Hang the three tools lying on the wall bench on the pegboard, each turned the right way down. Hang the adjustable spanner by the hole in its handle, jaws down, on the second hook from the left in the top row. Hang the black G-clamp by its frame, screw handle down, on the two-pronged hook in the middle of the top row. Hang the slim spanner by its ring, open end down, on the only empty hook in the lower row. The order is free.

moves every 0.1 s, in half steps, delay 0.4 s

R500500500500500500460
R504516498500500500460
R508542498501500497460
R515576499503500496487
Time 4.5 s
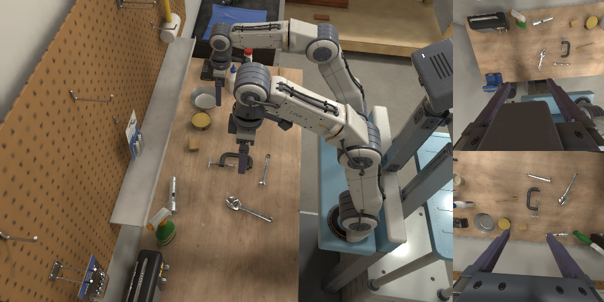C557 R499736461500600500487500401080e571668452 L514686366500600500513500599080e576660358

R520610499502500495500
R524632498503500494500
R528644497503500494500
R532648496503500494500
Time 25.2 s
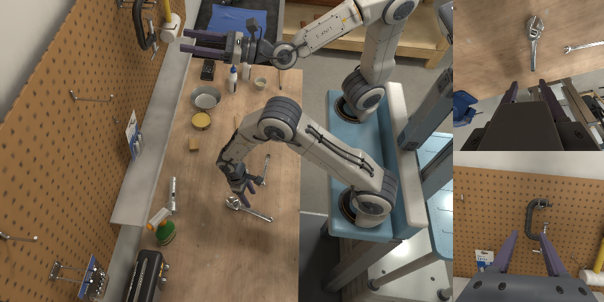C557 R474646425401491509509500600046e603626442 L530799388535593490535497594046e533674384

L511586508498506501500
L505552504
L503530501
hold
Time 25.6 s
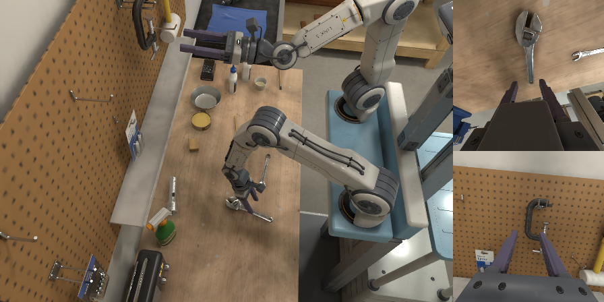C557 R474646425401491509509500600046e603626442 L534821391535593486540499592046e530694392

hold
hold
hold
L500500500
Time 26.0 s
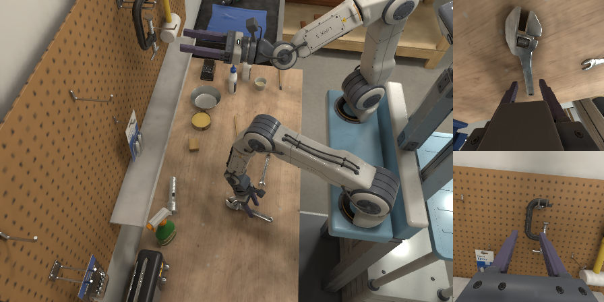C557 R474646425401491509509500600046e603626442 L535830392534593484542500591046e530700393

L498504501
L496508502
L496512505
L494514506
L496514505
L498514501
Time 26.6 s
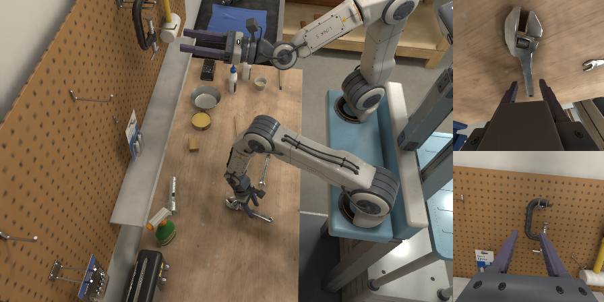C557 R474646425401491509509500600046e603626442 L535830392534593484542500591046e529700393

L500514500
L500516500
L500516500
L500516500
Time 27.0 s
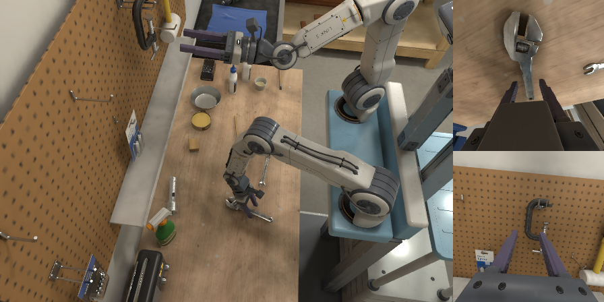C557 R474646425401491509509500600046e603626442 L534833392534593484542500591046e529703393

L500516500
L500500500
hold
hold
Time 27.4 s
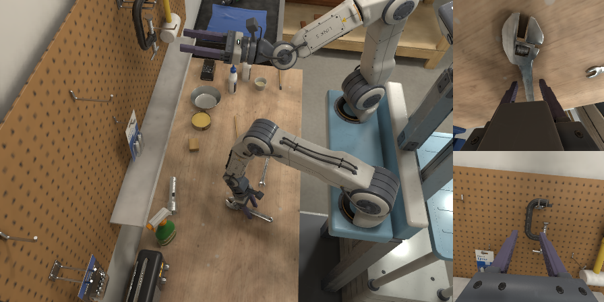C557 R474646425401491509509500600046e603626442 L534835392534593484542500591046e529705393

hold
hold
hold
L500500500500500500460
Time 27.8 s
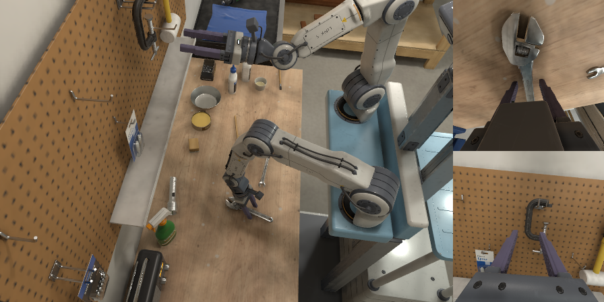C557 R474646425401491509509500600046e603626442 L534835392534593484542500591046e529705393

L500500500500500500460
L500500500500500500460
L500500500500500500490
L500500500500502500490
L500500500500502500490
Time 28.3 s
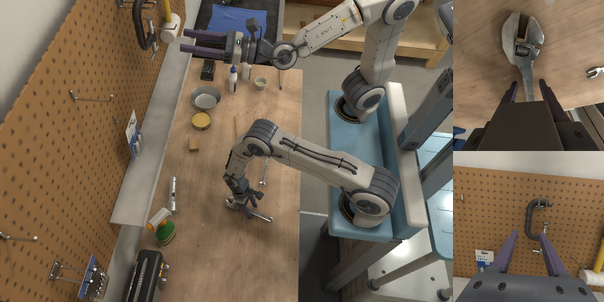C557 R474646425401491509509500600046e603626442 L534835392534593484542500591032e529705393

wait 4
L500478500502490499500
L498454501504480498500
L494422501505468497500
L490398498506460494500
L485384497506454494500
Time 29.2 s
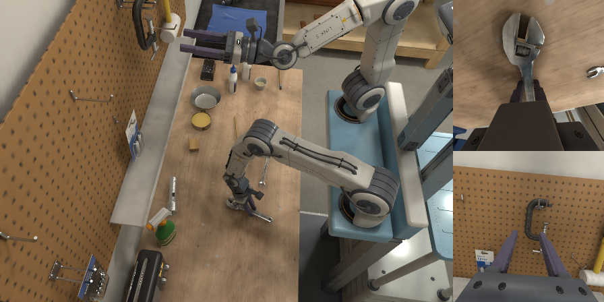C557 R474646425401491509509500600046e603626442 L534835392534593484542500591021e529705393

L481378494508450494500
L478376493508448494500
L475376491508448494500
L473378487510448493500
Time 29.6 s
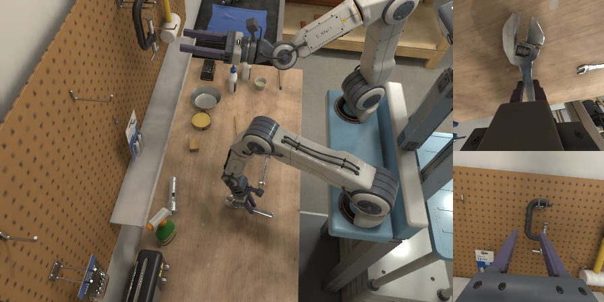C557 R474646425401491509509500600046e603626442 L533826393537593491530497595021e528696390

L470376487511450494500
L469376485511450494500
L466376484511450494500
L464376483511448494500
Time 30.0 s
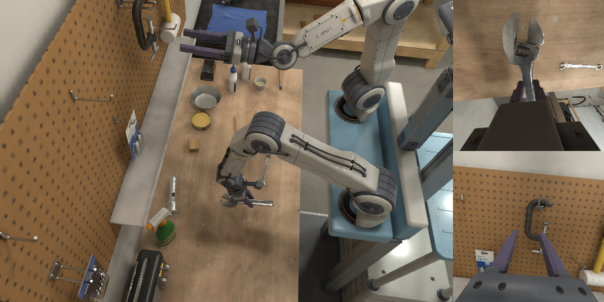C557 R474646425401491509509500600046e603626442 L529805391540591507499493600021e529676377

L463378481512448496500
L461376482512448496500
L463376481512450496500
L463376481513450495500
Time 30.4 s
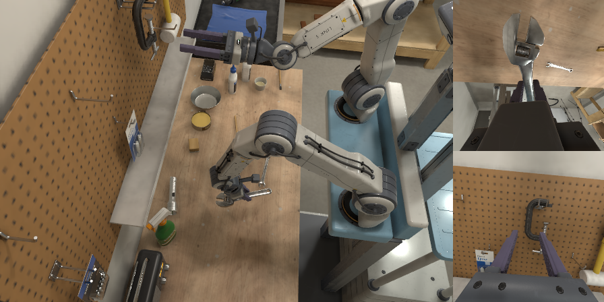C557 R474646425401491509509500600046e603626442 L524786389539589523472487595021e534662366

L462376480513450495500
L462376480514450497500
L459376479512450498500
L461376478512450498500
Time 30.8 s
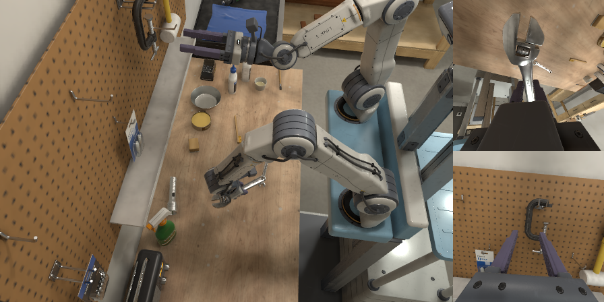C557 R474646425401491509509500600046e603626442 L519769386533587537450483585021e540653360

L460376476512450498500
L460376476514450497500
L459376474514450497500
L461378473514450497500
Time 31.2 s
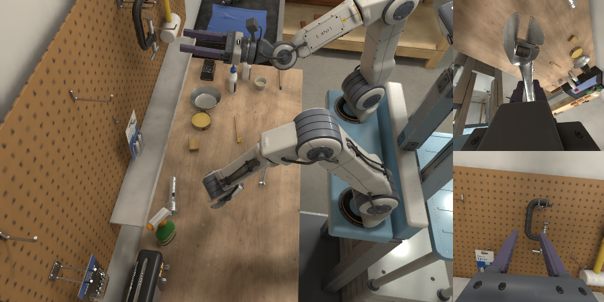C557 R474646425401491509509500600046e603626442 L513750383523583551428479567021e550644353

L461378473514450497500
L461378473515450499500
L461380473515450499500
L461380473515450499500
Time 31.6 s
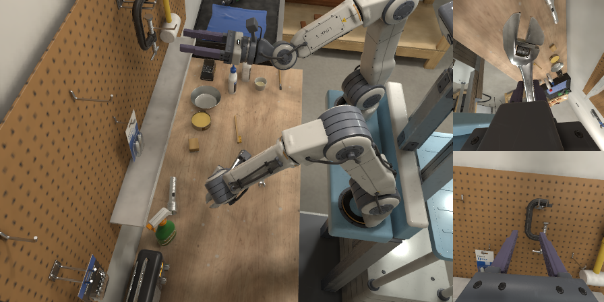C557 R474646425401491509509500600046e603626442 L507731380509579561413476543021e560637349

L461380473515450499500
L462378475515450499500
L462378475516450500500
L462378475516450500500
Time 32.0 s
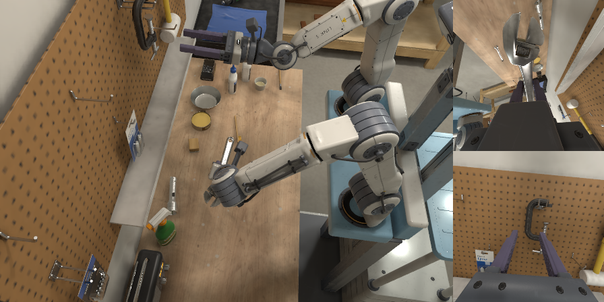C557 R474646425401491509509500600046e603626442 L500710375490573567404475513021e572631347

L462378475516450500500
L461378478516450500500
L462378480518450499500
L462378484519450501500
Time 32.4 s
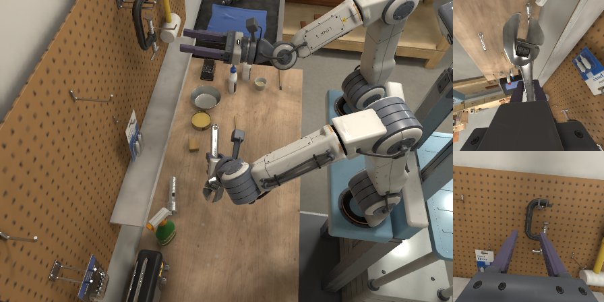C557 R474646425401491509509500600046e603626442 L495693371474569568404476488021e579629348

L461378487519450501500
L460380490519450501500
L459384490520452503500
L459390490522452502500
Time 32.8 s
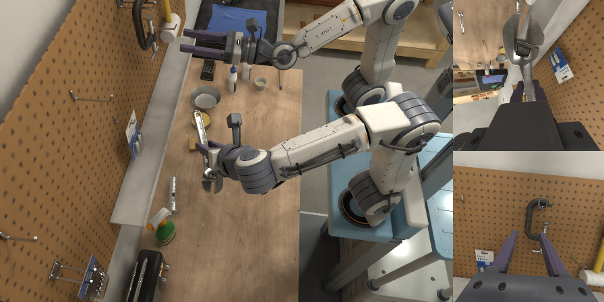C557 R474646425401491509509500600046e603626442 L488672367454562564412479458021e587627350

L459396490522452504500
L456404490522452504500
L455412488522452504500
L452426487522454502500
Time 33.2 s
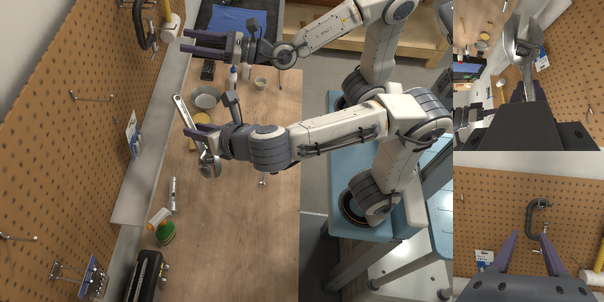C557 R474646425401491509509500600046e603626442 L482654365438556555427484434021e591626351

L453438484520456503500
L458456486517464502500
L469468489514474504500
L480482493
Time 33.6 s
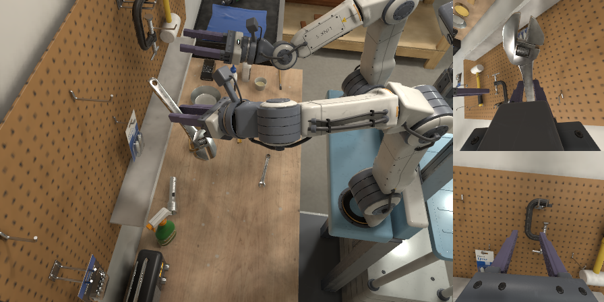C557 R474646425401491509509500600046e603626442 L475641364426550545444491418021e592626352

hold
hold
L500498500500498500500
hold
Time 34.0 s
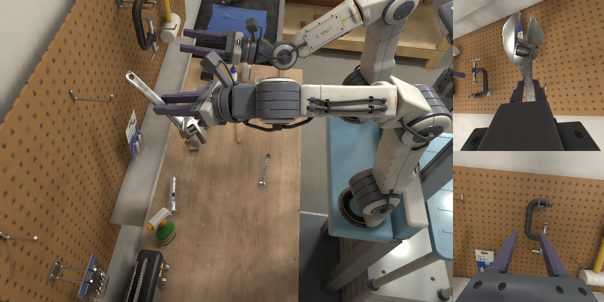C557 R474646425401491509509500600046e603626442 L468633362417545533463499407021e590626353

hold
hold
hold
hold
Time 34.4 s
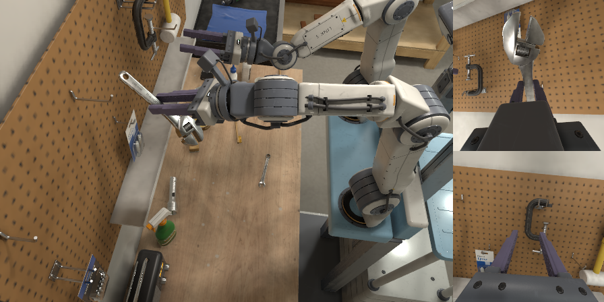C557 R474646425401491509509500600046e603626442 L467632361416544532465500406021e590626353

L492500486
L485504472
L480506463
L478508464
L484508475
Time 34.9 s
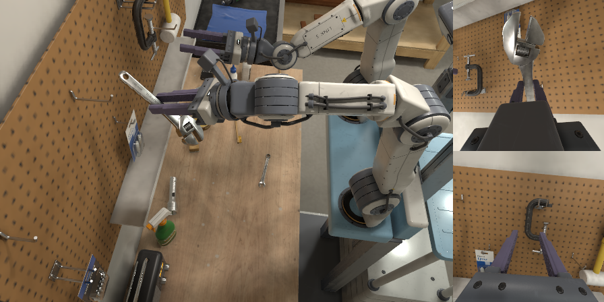C557 R474646425401491509509500600046e603626442 L467632361416544531465500406021e590626353

L487510484
L489512492
L492512498
L494512501
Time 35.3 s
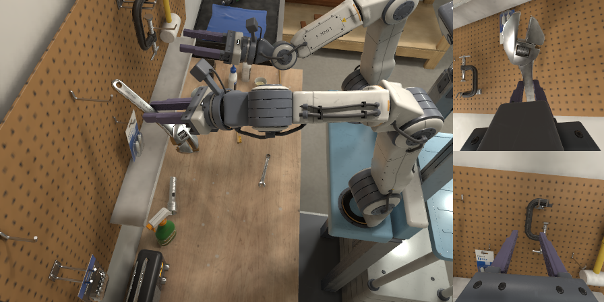C557 R474646425401491509509500600046e603626442 L464633356416544531465500406021e586627351

L494512501
L494514501
L494514501
L494516501
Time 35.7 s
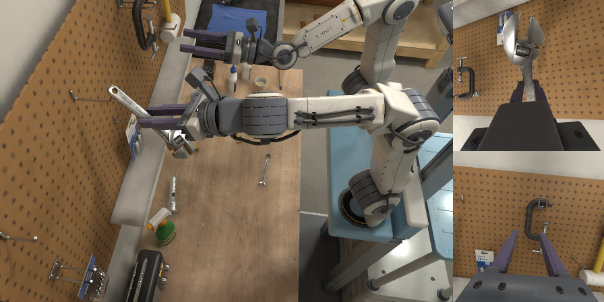C557 R474646425401491509509500600046e603626442 L463635355416544531465500406021e585627351

L494514501
L494514501
L494514501
L493514504502500504500
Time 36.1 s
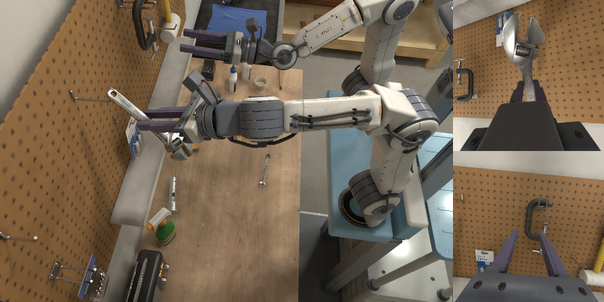C557 R474646425401491509509500600046e603626442 L461638355416544531465500406021e585627351

L493514504504500507500
L491514505506500515500
L488514504508500519500
L486516503510500522500
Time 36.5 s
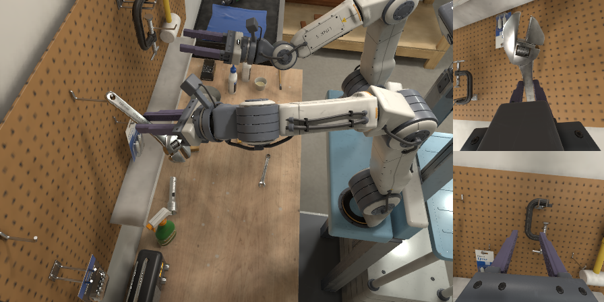C557 R474646425401491509509500600046e603626442 L460640355416543531465500406021e584627351

L486516503509500525500
L484514504510500527500
L484514504510500527500
L482512505510500527500
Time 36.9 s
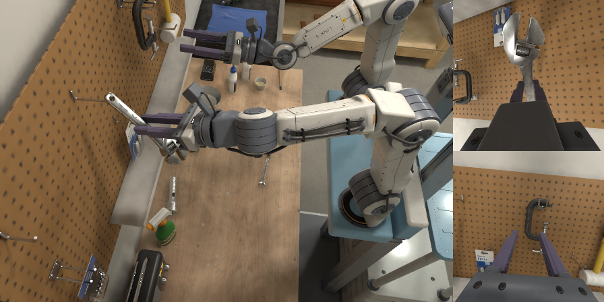C557 R474646425401491509509500600046e603626442 L458642356412535533465500406021e586627351

L481512503511500528500
L479510507512500530500
L477510508513500532500
L472510508513498532500
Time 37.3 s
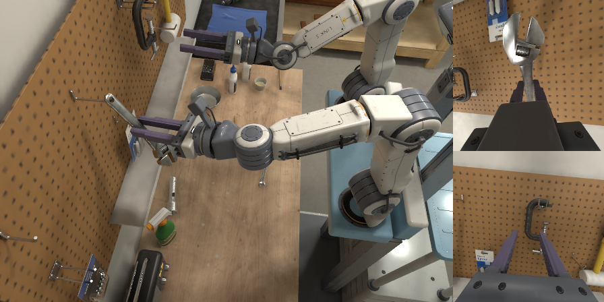C557 R474646425401491509509500600046e603626442 L456645357408520535465500406021e586627351

L470508507511498533500
L465508507511498533500
L463506506510500531500
L463504506511500528500
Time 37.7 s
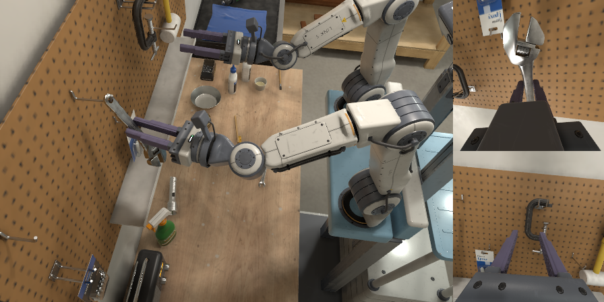C557 R474646425401491509509500600046e603626442 L452647358407502536464501407021e582628350

L464504505510500527500
L469502505508498523500
L475504504508498519500
L480504506505500513500
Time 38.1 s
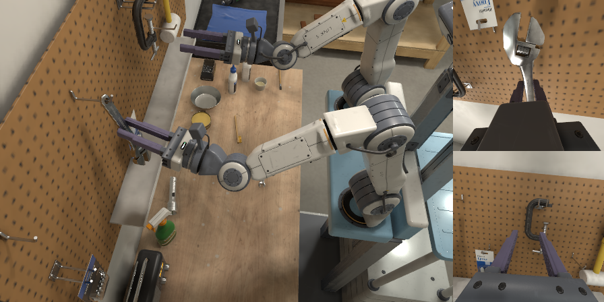C557 R474646425401491509509500600046e603626442 L447648359407487535465500406021e575630350

L487504505503500510500
hold
L496502500502500504500
hold
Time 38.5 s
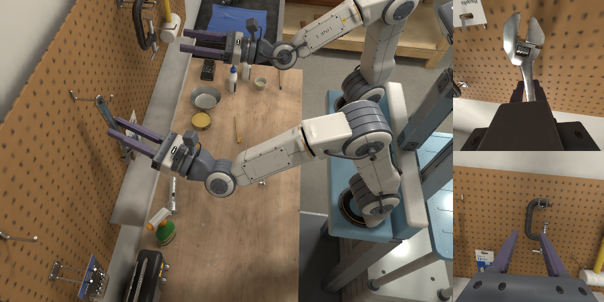C557 R474646425401491509509500600046e603626442 L442649360410473533465500406021e565634349

hold
hold
R508526507495504496500 L500502500499500498525
R518556513489508492500
